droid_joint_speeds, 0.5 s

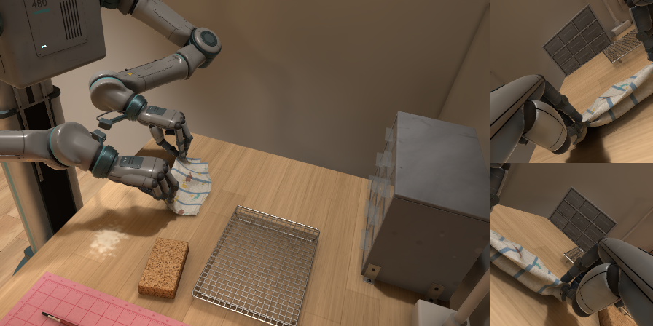R joints 53 69 99 125 -164 -32 76, 516 -95 43, 36 26 -90, 78 45 44, 0, tips 16 40 120, 23 54 121, 6 51 121, -8 29 64, -17 31 56. L joints 55 31 86 127 -120 -155 172, 440 43 41, 41 13 -90, -82 -37 -43, 0, tips 16 -40 120, 23 -51 120, 6 -51 122, -8 -28 64, -17 -31 57. Torso joints 728. Camera 928 -561 603, -37 71 -60, 85 52 9

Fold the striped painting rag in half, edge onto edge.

[-1.18, -0.05, 1.08, 0.06, 0.05, 0.09, -0.51, 1.00, 0.000, 0.000, 0.000, 0.000, 0.000, 0.000, 0.000, 0.000, 0.000, 0.000, 0.000, 0.000, 0.000, 0.000, 0.000, -0.32, -0.09, 0.07, -0.05, -0.25, -0.14, -0.01, 1.00, 0.000, 0.000, 0.000, 0.000, 0.000, 0.000, 0.000, 0.000, 0.000, 0.000, 0.000, 0.000, 0.000, 0.000, 0.000, -0.002]
